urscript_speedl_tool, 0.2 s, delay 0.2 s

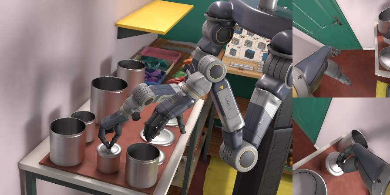R -67 791 1258, 0 100 0, -100 0 -5, 0, tips 16 41 122, 23 54 124, 5 56 125, -10 42 57, -22 41 52. L 111 573 999, 0 100 0, 94 0 33, 96, tips 15 12 123, 21 -106 124, 4 -106 125, -13 -107 122, -28 -104 102. Base. Camera 910, 4 42 91, 100 -9 0

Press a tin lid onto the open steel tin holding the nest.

speedl(in_tool([0.000, 0.000, 0.000, 0.00, 0.00, 0.00]), a=5) # right
rq_move(165) # right
set_thumb([0.002, -0.007, -0.002]) # right
set_index([-0.001, 0.028, -0.001]) # right
set_middle([0.002, 0.010, -0.001]) # right
set_ring([0.000, -0.002, 0.005]) # right
set_little([-0.001, -0.002, 0.006]) # right
speedl(in_tool([0.000, 0.000, 0.000, 0.00, 0.00, 0.00]), a=5) # left
rq_move(0) # left
set_thumb([0.000, 0.000, 0.000]) # left
set_index([0.000, 0.000, 0.000]) # left
set_middle([0.000, 0.000, 0.000]) # left
set_ring([0.000, 0.000, 0.000]) # left
set_little([0.000, 0.000, 0.000]) # left
set_base([0.000, 0.000, 0.00])
